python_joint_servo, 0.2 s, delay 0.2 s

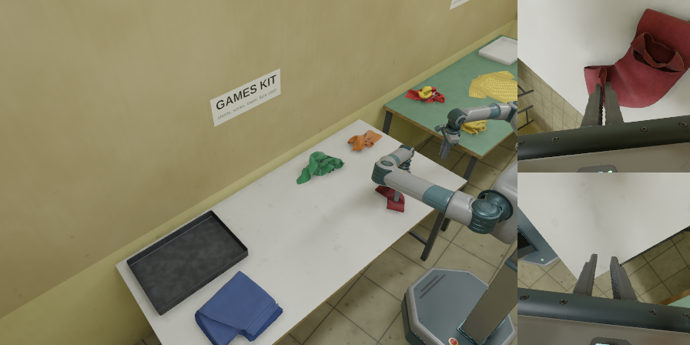R joints 81 53 -79 123 88 -96 19, 506 -260 151, 0 0 -100, 77 -63 0, 26. L joints 85 11 -107 89 98 -101 113, 513 95 38, -30 43 -85, 49 -69 -53, 6. Torso joints 697. Base. Camera -200 1450 1625, 60 -40 -70, -60 -80 -6
right.servo_j([1.417, 0.923, -1.372, 2.148, 1.528, -1.678, 0.330])
right.gripper.move(0.026)
left.servo_j([1.490, 0.196, -1.875, 1.553, 1.712, -1.759, 1.980])
left.gripper.move(0.006)
torso.move(0.697)
base.move(0.000, 0.000, 0.000)

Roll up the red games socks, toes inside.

right.servo_j([1.412, 0.923, -1.375, 2.147, 1.522, -1.675, 0.329])
left.servo_j([1.497, 0.165, -1.918, 1.507, 1.733, -1.736, 1.961])
left.gripper.move(0.005)
torso.move(0.700)
